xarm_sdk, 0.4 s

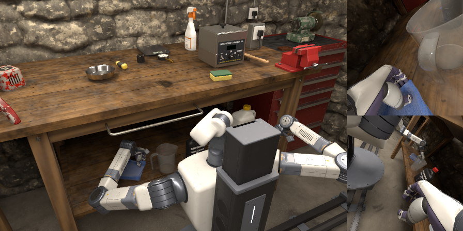R 198 -394 621, 0 -2 -100, 50 87 -1, 30, tips 15 24 125, 21 70 126, 4 69 125, -13 70 121, -28 72 109. L 603 155 456, 0 0 -100, -74 67 0, 30, tips 15 -25 124, 21 -69 125, 4 -69 125, -13 -68 122, -27 -69 110. Base. Camera -574 456 1477, 79 -35 -50, -41 -91 -2
right.set_servo_cartesian([197.7, -393.7, 620.5, -179.3, 0.6, 150.3])
right.set_gripper_position(268)
right.move_thumb(15.0, 24.3, 124.5)
right.move_index(20.8, 69.7, 125.8)
right.move_middle(4.2, 69.3, 125.5)
right.move_ring(-12.6, 69.5, 121.3)
right.move_little(-28.0, 71.9, 109.3)
left.set_servo_cartesian([602.7, 155.2, 455.9, -180.0, 0.0, -131.9])
left.set_gripper_position(265)
left.move_thumb(14.5, -24.5, 124.5)
left.move_index(21.1, -69.5, 125.2)
left.move_middle(3.7, -69.5, 124.9)
left.move_ring(-12.5, -67.9, 121.8)
left.move_little(-27.0, -69.1, 109.7)
base.move(0.0, 0.0, 0.0)

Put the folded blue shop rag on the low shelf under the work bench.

right.set_gripper_position(267)
right.move_thumb(14.9, 23.9, 124.5)
right.move_index(20.8, 70.4, 125.7)
right.move_little(-27.9, 71.8, 109.3)
left.set_servo_cartesian([608.5, 150.4, 456.1, -180.0, 0.0, -131.9])
left.set_gripper_position(489)
left.move_thumb(14.8, -8.1, 123.3)
left.move_index(21.1, -78.0, 125.3)
left.move_middle(3.7, -78.1, 124.9)
left.move_ring(-12.6, -80.0, 121.8)
left.move_little(-27.2, -81.6, 108.8)
